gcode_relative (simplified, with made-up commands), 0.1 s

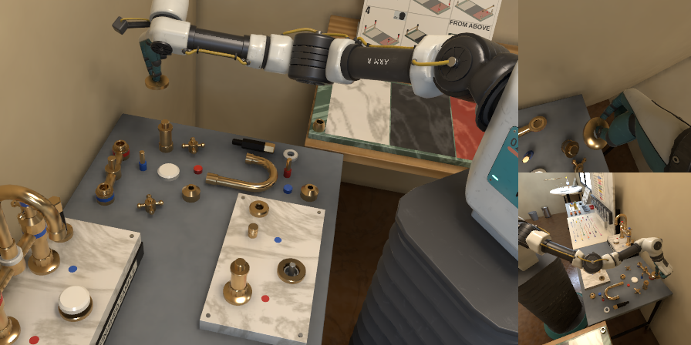R 346 -773 181, 0 12 -99, 0 -99 -12, 4, tips 15 32 124, 16 58 125, 6 45 63, -10 43 56, -22 42 51. Base. Camera 701 304 938, -39 -62 -69, -88 46 8

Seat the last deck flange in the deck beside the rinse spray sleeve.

G91 G1 X12.1 Y11.4 Z-6.6 A0.1 B0.0 C2.0 S0.0
